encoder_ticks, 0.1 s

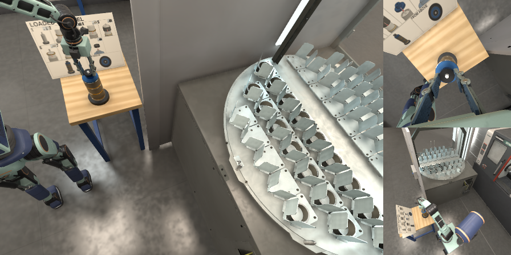R joints 74 31 -6 101 5 49 126, 136 -487 219, 1 0 -100, -47 -88 -1, 40. Torso joints 439. Base. Camera -672 -470 1032, 34 -34 -88, -50 -85 14
2888,2400,1984,3193,2103,2602,3483,40,439,0,0,2048

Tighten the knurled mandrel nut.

2884,2402,1979,3190,2106,2602,3500,29,439,0,0,2048
